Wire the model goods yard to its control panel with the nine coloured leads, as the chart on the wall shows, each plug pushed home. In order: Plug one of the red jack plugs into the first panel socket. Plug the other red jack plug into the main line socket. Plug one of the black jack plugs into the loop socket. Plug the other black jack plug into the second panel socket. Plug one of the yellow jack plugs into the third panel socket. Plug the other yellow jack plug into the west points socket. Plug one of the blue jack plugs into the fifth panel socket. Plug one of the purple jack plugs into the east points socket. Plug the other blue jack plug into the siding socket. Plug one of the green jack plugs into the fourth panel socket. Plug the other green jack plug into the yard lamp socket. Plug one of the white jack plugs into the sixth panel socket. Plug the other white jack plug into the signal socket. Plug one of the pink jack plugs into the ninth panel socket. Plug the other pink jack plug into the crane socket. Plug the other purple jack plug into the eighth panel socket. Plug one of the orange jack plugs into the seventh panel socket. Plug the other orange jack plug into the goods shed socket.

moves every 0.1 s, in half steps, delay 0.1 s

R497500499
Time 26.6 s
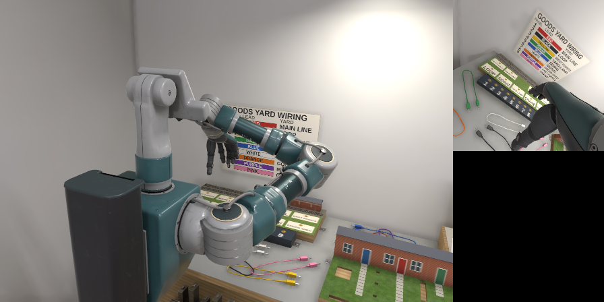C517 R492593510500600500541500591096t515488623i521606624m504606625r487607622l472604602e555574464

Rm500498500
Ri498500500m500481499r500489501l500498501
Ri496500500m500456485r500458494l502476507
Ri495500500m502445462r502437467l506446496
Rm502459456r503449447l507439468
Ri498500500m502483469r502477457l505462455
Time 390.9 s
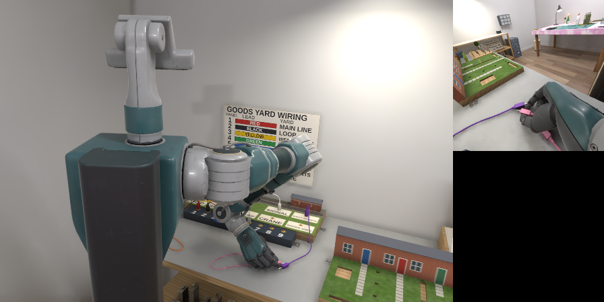C517 R539664486571571506509500400003t516534625i515561626m507543575r490540566l479539559e550574484

Rt499502499i501494499
Rt499509497i501490497m500500499r500500499
Rt500517493i502483493m500500497r500500497l500500498
R499500498t501523490i504478490l501500497
Rm500500497r500500497
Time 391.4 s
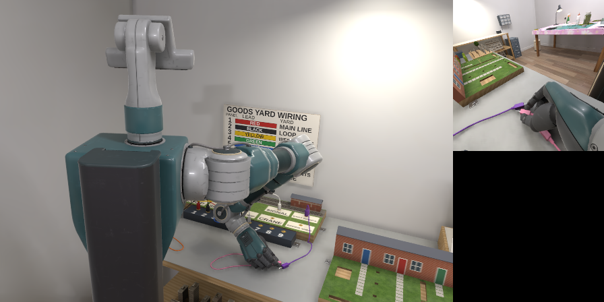C517 R540664485570571506509500400000t516536624i516557626m507543573r490540564l479539558e550574484

Rt501515495i503485495m500500497r500500497l501501497
Rt500509498i502490497m500500497r500500497
R497494499t500510497m500500497r500500497l500500498
R497486499m500500497r500500497l500500498
R500466504500502506500m500500497l500500498
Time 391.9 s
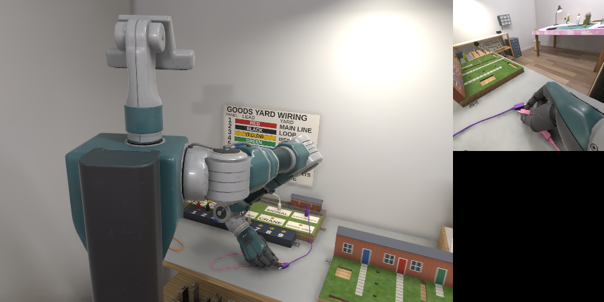C517 R539663485570571506509499400000t516536624i516558626m507544568r490540560l479539554e550574484

R505444513501506513500e532454477
R511424523501512523500t501511497i501488496m500500497r500501498l500501498e546440463
R515410533498516533500t501510497i501489496m500500497e554434446
R517408538499518541500t501511497i501488496
R519416544502520544500t501513495i502486495m500501498r499501499l500501499
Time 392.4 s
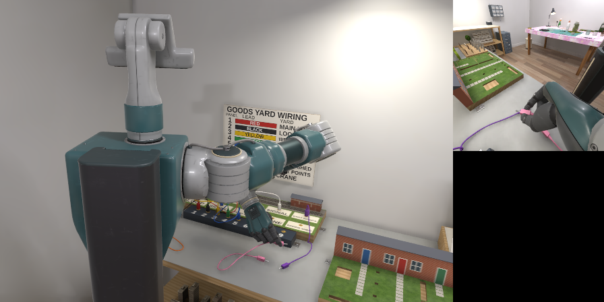C517 R542645491554584500500500400000t516536625i516558626m507544564r491541557l479541551e560562476

R519436544503522546500t502516494i503484494
R518458540505522545500t502518493i503482493r499502499
R517480536508522546500t502519493i503480492
R516492535510522548500t502521492i504478491
R517498532512522547500
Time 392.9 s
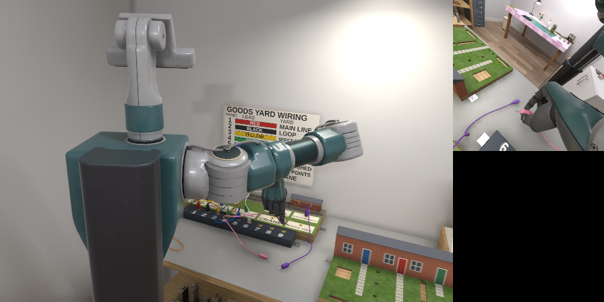C517 R545634503513599498480500402000t516537624i516558626m507545563r490543556l478541551e570557462

R516500530514522546500t503521492
R516500530516524547500
R518500529518524547500
R518502529519522544500
R516506530521522543500
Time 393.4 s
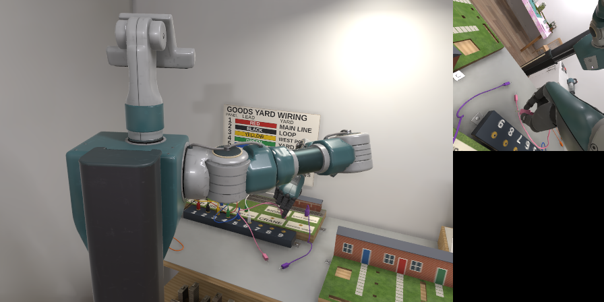C517 R549634512470595513459500409000t516537624i517558626m507545563r490543556l478541551e574562454

R514516531525522542500
R515532533526522539500
R514544529521518532500
R509552522516512524500
R503548512510508513500
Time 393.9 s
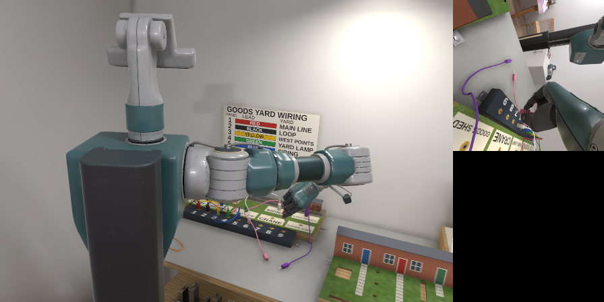C517 R552641522445574538443500418000t516537624i517558626m507545563r490543556l478541551e575570453

R498532501
R499516496t503518493i502482492
R499504496502500499500t503512496i501488495
Rt502509497i500490496
hold
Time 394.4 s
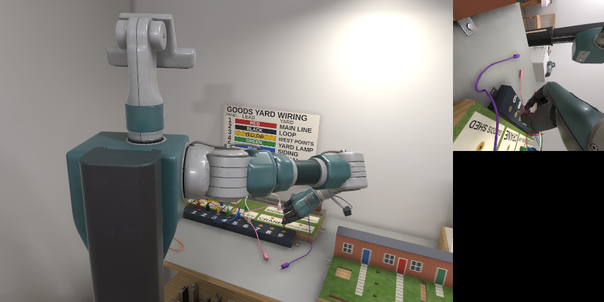C517 R553647523443571542441500419000t517536624i516558626m507545563r490543556l478541551e573575455

hold
R497498497t501510497
hold
Rt501511496i502489496
Rt501513496i502487496
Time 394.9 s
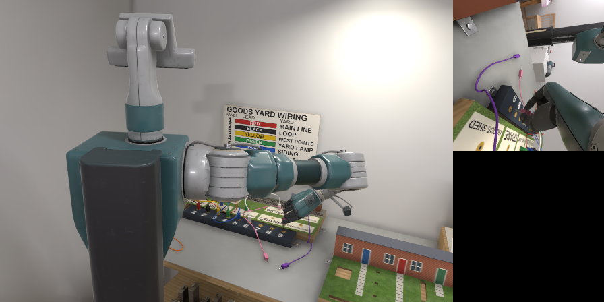C517 R553647523443571542441500419000t517536624i516558626m507545563r490543556l478541551e573575455

hold
hold
hold
hold
R499508496504500500500
R500516494510500503500
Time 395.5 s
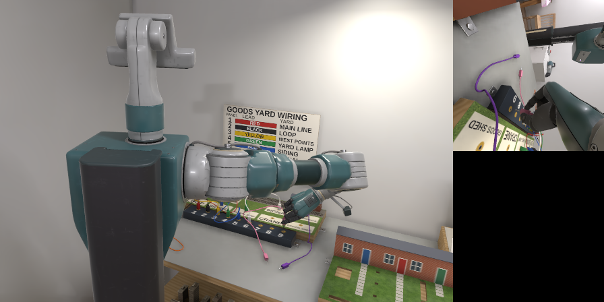C517 R553647523443571542441500419000t517536624i516558626m507545562r490543556l478541551e573575455

R500516494t500511497i502488496
R499512496
R497508499502500499500t500510497
R497504499i502489496
R497504497
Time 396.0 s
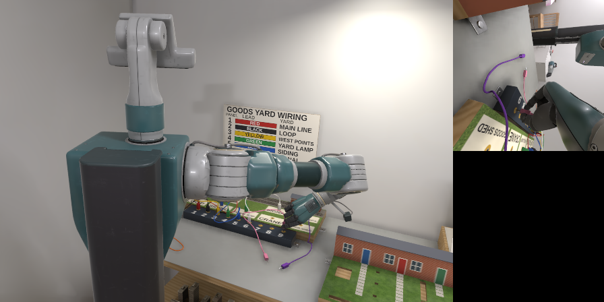C517 R553651523442568545441503419000t517536625i516558626m507545562r490543556l478541551e573577454

R495504498t501512495i502487495
R497504499t502514495i503485495
R500502500t501512496i502487496
Rt501510497i502489496
R497500497i501489496
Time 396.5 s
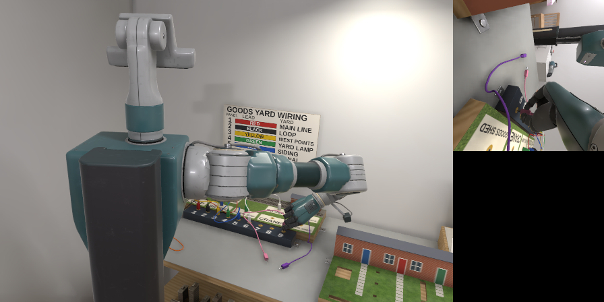C517 R553652523442568545441503419000t517536624i516558626m507545562r490543556l478541551e573577455

hold
hold
hold
hold
R499506498
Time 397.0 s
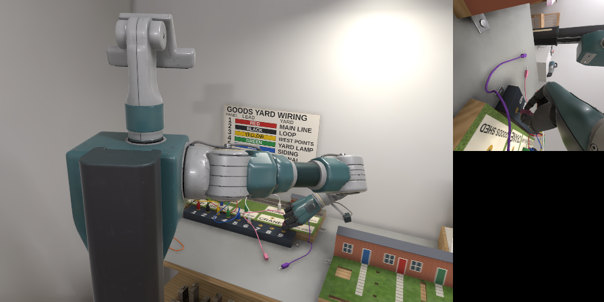C517 R553652523442568545441503419000t517536624i516558626m507545562r490543556l478541551e573577455

R500512500e492504518
R500514500t501512496i502487495e492506518
R501516502t502514495i502485494
R502518499t503516494i503482493
R500520500t504518493i503480492
